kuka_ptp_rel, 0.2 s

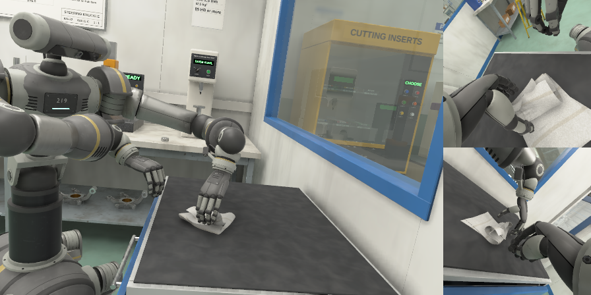R joints 104 7 -104 124 -161 93 -78, 501 138 78, 35 13 -93, 87 32 37, 0, tips 12 45 103, 21 41 103, 3 41 104, -10 42 102, -23 44 92. L joints 88 53 -69 93 94 -75 -42, 623 221 46, -5 20 -98, -22 95 21, 66, tips 12 0 104, 17 -78 105, 4 -79 105, -11 -79 102, -23 -78 90. Torso joints 191. Camera 1139 -380 383, -63 75 -20, 75 65 12

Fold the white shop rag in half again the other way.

R: PTP_REL {A1 0.00, A2 0.10, A3 -0.01, A4 0.09, A5 -0.04, A6 -0.03, A7 0.02}
R: GRIP(0.5)
R: SET_thumb({thumb_x -0.1, thumb_y -3.0, thumb_z 1.4})
R: SET_index({index_x 0.2, index_y 1.3, index_z 0.1})
L: PTP_REL {A1 1.73, A2 -1.58, A3 -2.01, A4 2.37, A5 -3.88, A6 -2.92, A7 5.35}
L: GRIP(66.0)
